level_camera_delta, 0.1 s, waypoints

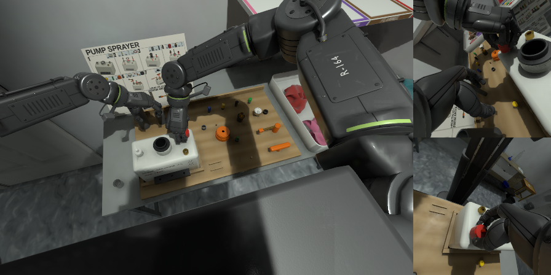R -74 496 290, 3 99 14, -19 14 -97, 23, tips 12 21 104, 21 57 105, 6 57 105, -8 34 49, -18 33 45. L -203 490 352, 0 100 0, -90 0 -43, 49, tips 12 -8 104, 20 -69 105, 5 -70 105, -8 -34 55, -18 -33 50. Base. Head -15 61. Camera 681, 0 88 48, 100 0 0

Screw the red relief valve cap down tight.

R500500502501616501486t502519495i498492498m500492497r500501499l500501499 L500500500501500499501t500500500i500500500m500500500r500500500l501500499 B500500500 E502495
